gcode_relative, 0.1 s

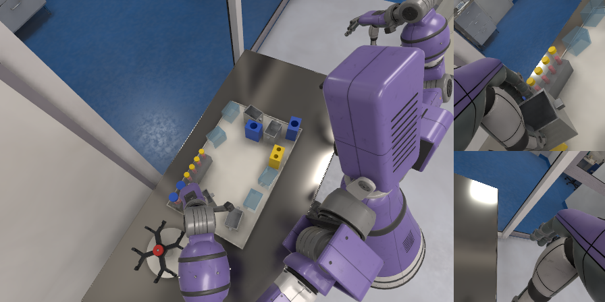R 323 -517 282, 0 0 -100, 96 -27 0, 96, tips 15 -12 123, 21 106 124, 4 106 125, -12 107 122. L 407 283 208, 0 0 -100, -94 33 0, 44, tips 15 -17 124, 24 -76 125, 6 -76 125, -10 -41 57. Base. Camera 150 319 1030, 34 -25 -91, -76 -64 -11

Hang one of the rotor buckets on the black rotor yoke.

T2 G91 G1 X-5.9 Y25.6 Z3.8 A0.0 B-0.1 C4.6 S29.6
